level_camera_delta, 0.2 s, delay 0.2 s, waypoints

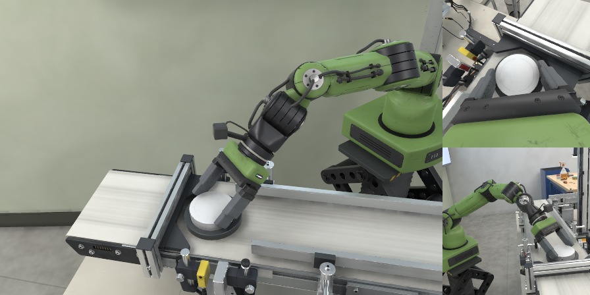R -62 581 575, -66 67 -34, -46 0 89, 87. Camera 618, -5 61 79, 100 7 0

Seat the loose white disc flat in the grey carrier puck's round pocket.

R504482502500500500507
